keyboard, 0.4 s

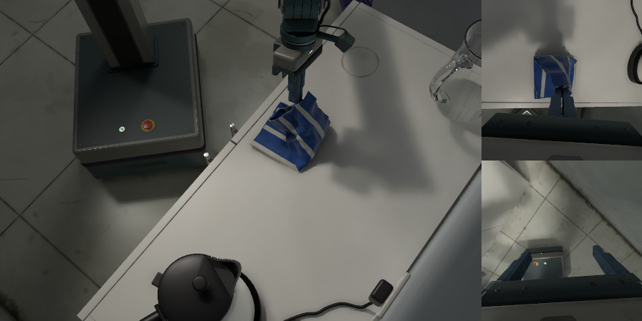R -701 979 430, 0 100 0, -99 0 -11, 110. L 25 912 557, -6 93 -36, -52 -34 -78, 2. Camera 1839, -8 91 42, 100 9 0

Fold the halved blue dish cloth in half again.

L> a20 f29 w4 k2 e1 j1 x2
